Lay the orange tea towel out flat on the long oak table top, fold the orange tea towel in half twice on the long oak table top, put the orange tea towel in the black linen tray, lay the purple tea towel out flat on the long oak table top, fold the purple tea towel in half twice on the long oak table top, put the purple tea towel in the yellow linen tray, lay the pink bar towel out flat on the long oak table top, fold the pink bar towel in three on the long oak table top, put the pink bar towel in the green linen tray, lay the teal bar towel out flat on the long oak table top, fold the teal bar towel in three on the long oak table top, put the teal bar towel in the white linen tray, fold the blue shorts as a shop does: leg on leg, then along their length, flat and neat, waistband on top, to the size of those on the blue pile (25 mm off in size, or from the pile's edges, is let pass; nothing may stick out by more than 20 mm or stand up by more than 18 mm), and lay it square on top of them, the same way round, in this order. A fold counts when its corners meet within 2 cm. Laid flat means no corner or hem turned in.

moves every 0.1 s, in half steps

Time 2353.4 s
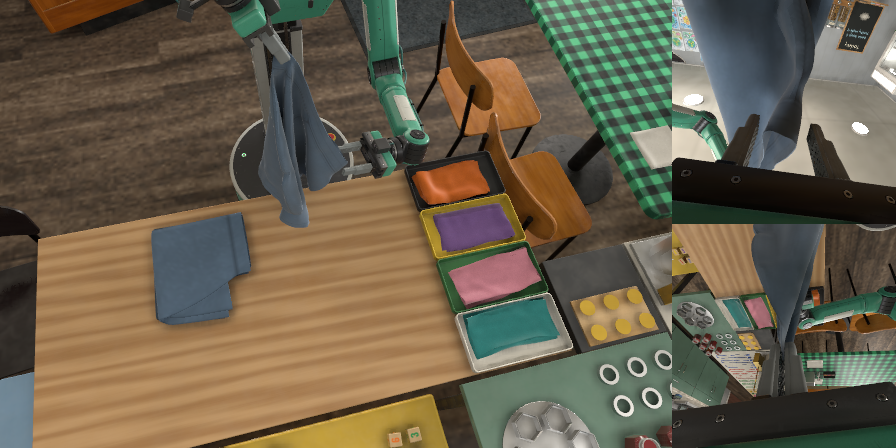C566 R484657396546589494481517597003e372616433 L510736391410476465537500407052e550777500

L475492493
L477492494
L486494497
hold
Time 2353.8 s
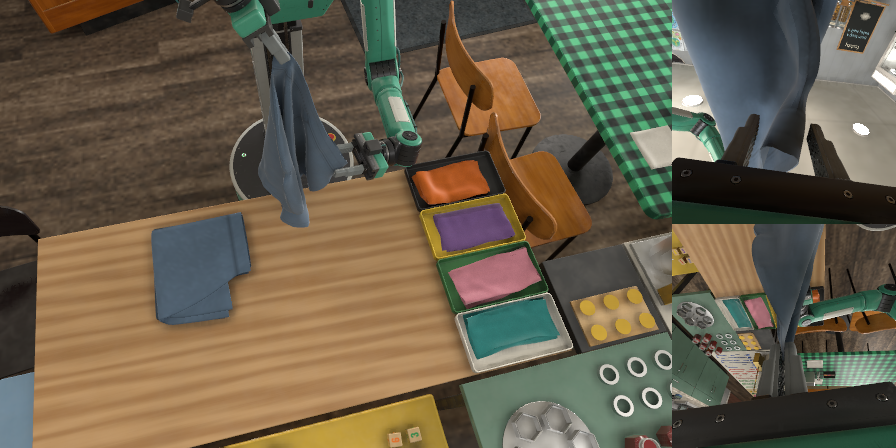C566 R484657396546589494481517597003e372616433 L506735390410476465537500407052e548777498

hold
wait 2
L500498502500500500497
L500498502500500500496
hold
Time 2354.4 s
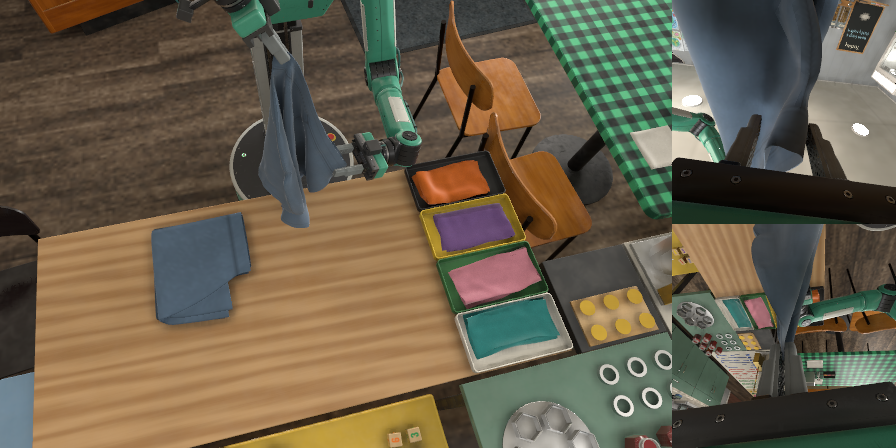C566 R484657396546589494481517597003e372616433 L506735389410476464537500407048e548777498

L500498504500500500497
hold
L500498502500500500497
hold
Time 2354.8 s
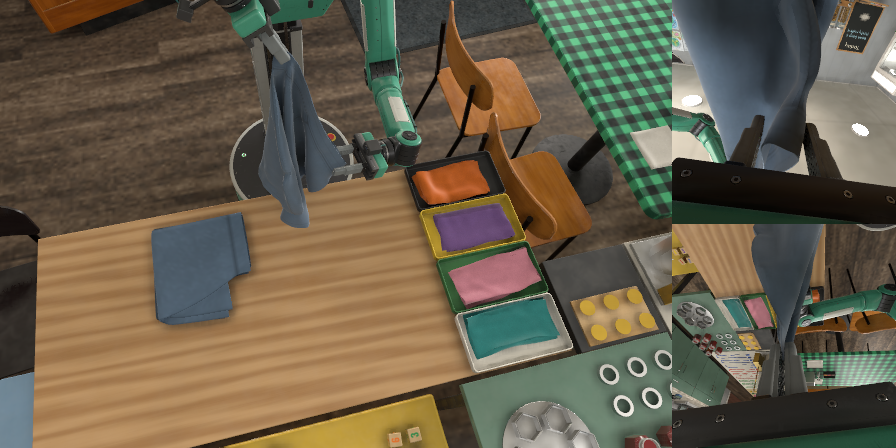C566 R484657396546589494481517597003e372616433 L505735389410476464537500407042e548777498

L500498502500500500497
hold
L502498504498500500497
hold
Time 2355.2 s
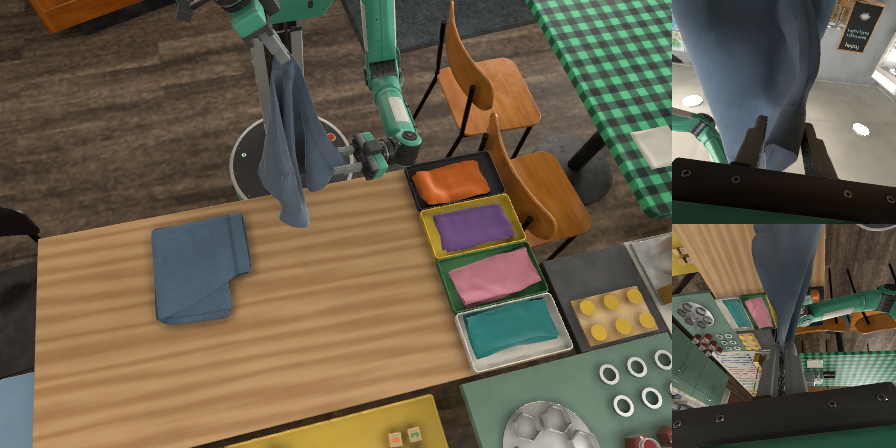C566 R484657396546589494481517597003e372616433 L506735390410476465537500407036e548777498

L500498502500500500497
L500498502
L500498504500500500497
hold
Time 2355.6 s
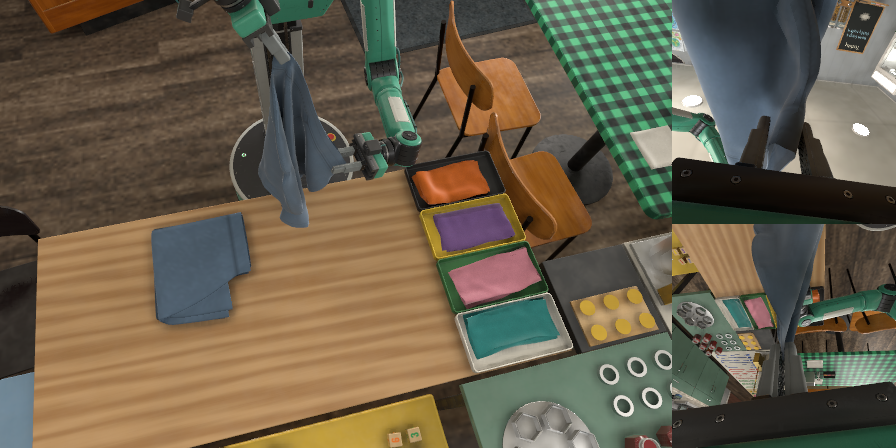C566 R484658396546589494481517597003e372616433 L505735390410476464537500407030e548777498

L502498502500500500497
L502498502
L500498502500500500497
hold
